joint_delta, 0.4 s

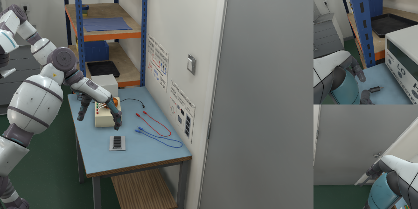R joints 78 32 -41 115 48 -113 53, 655 -111 1306, 0 0 -100, 100 0 0, 119, tips 21 -14 152, 30 130 154, 6 130 155. L joints 83 118 -129 104 27 -46 161, 83 878 833, 32 13 -94, 53 -84 7, 12, tips 24 -36 133, 26 -81 136, 9 -54 93. Torso joints 556. Base. Camera 1094 -1122 1974, -19 86 -48, 97 24 4

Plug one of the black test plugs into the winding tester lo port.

R499501500501501500500500t500500500 L527453448448483529529501t500500500i500500500m500500500 B500500500
